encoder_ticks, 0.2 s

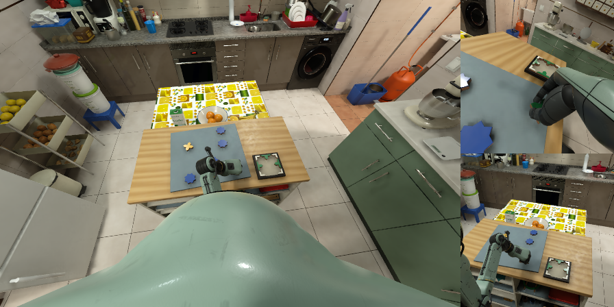R joints -16 -3 114 -40 -99 92, 509 -18 54, 26 2 -97, 15 -99 1, 4, tips 19 39 148, 21 72 150, 8 52 82, -13 49 72. Torso joints 780. Camera 100 -1 847, 54 -1 -84, -2 -100 0
1867,2010,3342,1594,927,3095,4,19,39,148,21,72,150,8,52,82,-13,49,72,780

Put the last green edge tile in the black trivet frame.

1923,2006,3389,1603,922,3031,0,20,50,145,23,62,147,8,52,78,-13,50,69,780
